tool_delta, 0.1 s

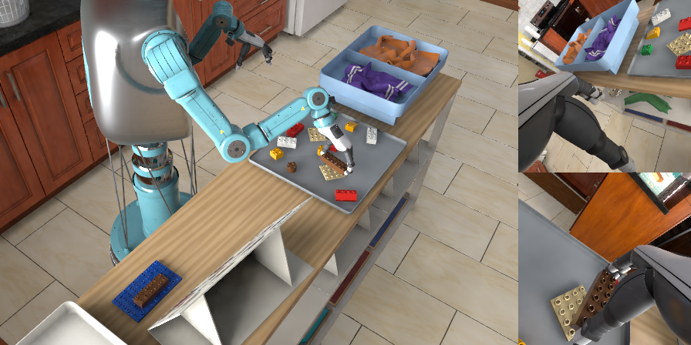R 274 1070 1129, 1 100 0, 68 0 -73, 93, tips 15 -11 123, 21 99 126, 4 97 125. L 6 965 1508, 0 100 0, -94 0 -33, 96, tips 15 12 123, 21 -106 124, 4 -106 125. Base. Camera 1915, 2 71 71, 100 -3 0

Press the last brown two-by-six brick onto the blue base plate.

R430487499500498520485t500513503i500494502m500493500 L500500500500500500500 B500500500
